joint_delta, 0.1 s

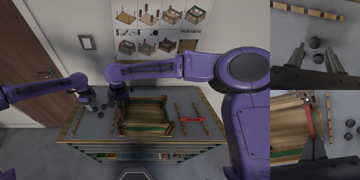R joints 127 3 65 90 -26 -86 98, 428 67 161, 0 0 -100, 2 100 0, 7. L joints 124 52 45 105 -49 -82 -26, 499 270 67, 0 0 -100, 100 -2 0, 52. Torso joints 755. Base. Camera 130 -1 592, 69 -1 -72, -1 -100 0

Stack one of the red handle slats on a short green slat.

R498498497501496505501493 B500500500
